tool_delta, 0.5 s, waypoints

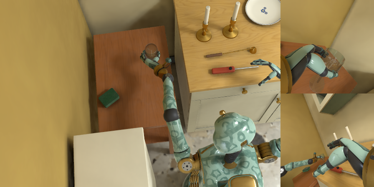R 403 1486 709, -96 17 -24, -29 -37 88, 81, tips 13 -10 103, 18 89 104, 3 90 105. L -80 1627 921, 9 34 94, 100 0 -9, 61, tips 12 -4 105, 18 -76 106, 3 -78 105. Camera 2499, -8 92 39, 100 8 0

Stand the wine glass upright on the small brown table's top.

R500500501500500500500t500500500 L500500498501500500486t501481499i500512500m500507500
